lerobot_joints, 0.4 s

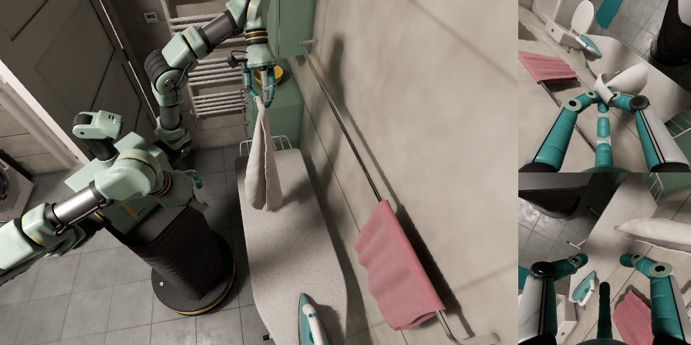R joints 146 18 -102 91 -56 89 171, 361 45 1392, 0 40 -92, 61 73 31, 54, tips 0 -36 147, 29 17 147, -29 17 147. L joints 164 -4 113 69 -9 149 90, 385 346 1523, 38 -38 -85, -90 -37 -23, 0, tips 0 8 147, 4 -7 147, -6 -6 148. Torso joints 440. Camera 746 -144 2005, -38 47 -80, 81 58 -4
{"right_j1.pos": 145.7, "right_j2.pos": 17.8, "right_j3.pos": -102.4, "right_j4.pos": 91.0, "right_j5.pos": -55.6, "right_j6.pos": 88.8, "right_j7.pos": 171.0, "right_grip.pos": 38, "right_thumb_x.pos": 0.0, "right_thumb_y.pos": -36.4, "right_thumb_z.pos": 146.5, "right_index_x.pos": 29.4, "right_index_y.pos": 17.1, "right_index_z.pos": 146.6, "right_middle_x.pos": -29.4, "right_middle_y.pos": 17.0, "right_middle_z.pos": 146.6, "left_j1.pos": 163.6, "left_j2.pos": -4.2, "left_j3.pos": 113.3, "left_j4.pos": 68.6, "left_j5.pos": -9.1, "left_j6.pos": 148.7, "left_j7.pos": 90.3, "left_grip.pos": 0, "left_thumb_x.pos": 0.0, "left_thumb_y.pos": 8.0, "left_thumb_z.pos": 147.3, "left_index_x.pos": 4.5, "left_index_y.pos": -6.5, "left_index_z.pos": 146.9, "left_middle_x.pos": -5.8, "left_middle_y.pos": -5.9, "left_middle_z.pos": 148.3, "t1.pos": 439.5}

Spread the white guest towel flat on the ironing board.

{"right_j1.pos": 155.7, "right_j2.pos": 17.5, "right_j3.pos": -124.4, "right_j4.pos": 103.1, "right_j5.pos": -28.6, "right_j6.pos": 59.0, "right_j7.pos": 174.8, "right_grip.pos": 35, "right_thumb_x.pos": 0.0, "right_thumb_y.pos": -33.4, "right_thumb_z.pos": 146.5, "right_index_x.pos": 28.4, "right_index_y.pos": 16.1, "right_index_z.pos": 146.6, "right_middle_x.pos": -28.4, "right_middle_y.pos": 16.0, "right_middle_z.pos": 146.6, "left_j1.pos": 163.4, "left_j2.pos": -4.2, "left_j3.pos": 113.3, "left_j4.pos": 68.4, "left_j5.pos": -9.0, "left_j6.pos": 148.7, "left_j7.pos": 90.4, "left_grip.pos": 28, "left_thumb_x.pos": 0.0, "left_thumb_y.pos": -21.2, "left_thumb_z.pos": 127.3, "left_index_x.pos": -26.2, "left_index_y.pos": 15.1, "left_index_z.pos": 117.5, "left_middle_x.pos": 28.4, "left_middle_y.pos": 16.1, "left_middle_z.pos": 116.6, "t1.pos": 439.4}
